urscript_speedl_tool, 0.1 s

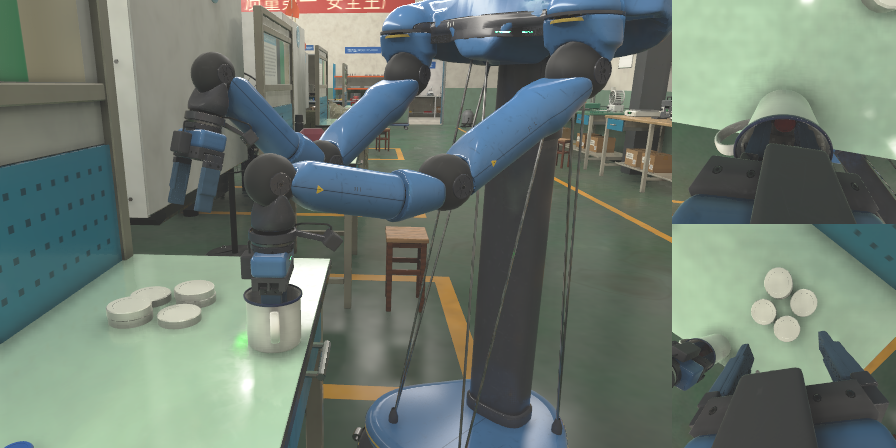R -256 196 894, -20 96 -21, -66 3 75, 94. L -92 353 731, 0 100 0, 4 0 100, 35. Camera 381, 0 26 97, 100 0 0

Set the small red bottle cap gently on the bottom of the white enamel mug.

speedl(in_tool([0.000, 0.000, 0.000, 0.00, 0.00, 0.00]), a=5) # right
rq_move(0) # right
speedl(in_tool([0.000, 0.000, -0.131, 0.00, 0.00, 0.00]), a=5) # left
rq_move(161) # left
